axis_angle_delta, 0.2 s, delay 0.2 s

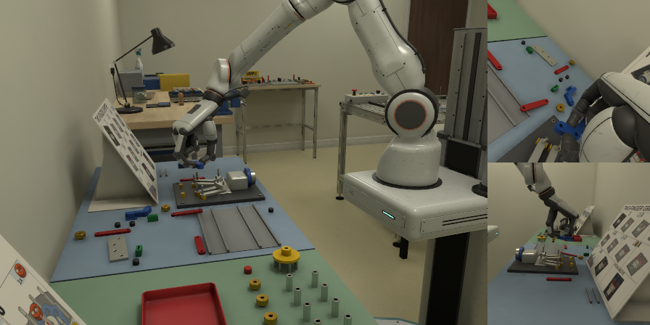R 558 -273 922, -2 8 -100, 95 30 1, 1, tips 24 51 154, 26 82 156, 9 64 89, -15 61 79, -31 60 73. Base. Camera 765 870 1264, -28 -92 -28, -96 30 -2

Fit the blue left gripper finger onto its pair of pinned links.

position: -0.1 -0.1 -4.0; rotation: 0.36 0.41 0.84 0.8; gripper: 0.1; thumb: 0.2 1.6 -0.7; index: 0.3 -1.5 -0.8; middle: 0.0 0.0 0.0; ring: 0.0 0.1 0.0; little: 0.1 0.0 0.0
base: 0.0 0.0 0.0
